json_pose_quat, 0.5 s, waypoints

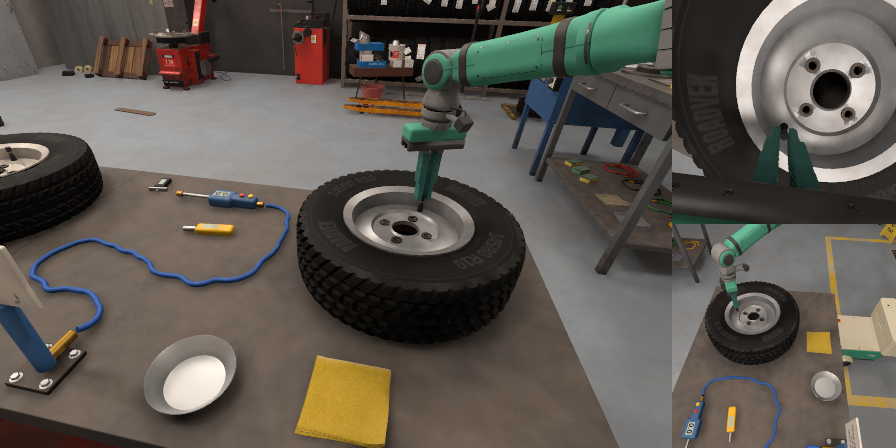R 772 297 147, 1 1 -100, -38 92 0, 11. Camera 16 371 535, 82 15 -55, 19 -98 2
{"arm": {"position": [0.772, 0.297, 0.147], "rotation": [0.004, -0.196, 0.981, 0.002], "gripper": 0.011}}

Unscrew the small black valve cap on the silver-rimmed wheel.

{"arm": {"position": [0.772, 0.296, 0.148], "rotation": [0.000, -0.678, 0.735, 0.002], "gripper": 0.000}}
